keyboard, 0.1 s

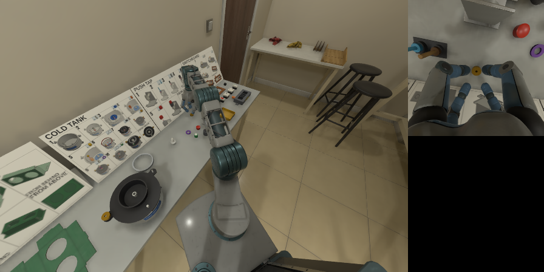R -88 618 765, 0 100 0, -93 0 -37, 41, tips 0 -30 157, 31 0 158, 0 30 157, -30 0 157. Base. Camera 679, 0 77 64, 100 0 0

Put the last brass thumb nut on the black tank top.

> a1 f12
